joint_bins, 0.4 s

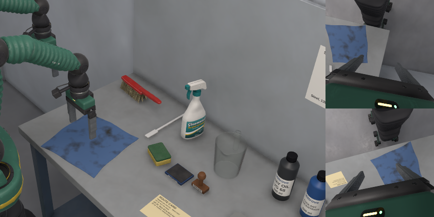R joints -7 8 -3 117 1 55 3, 410 -172 1084, 0 0 -100, 0 100 0, 110. L joints -3 18 1 94 0 68 4, 485 175 1132, 0 0 -100, 0 100 0, 110. Torso joints 691. Base. Camera -262 -1241 2130, 56 56 -61, 73 -68 5

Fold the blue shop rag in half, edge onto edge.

124 119 130 136 125 128 135 255 131 118 127 139 130 125 124 255 128 150 110 133
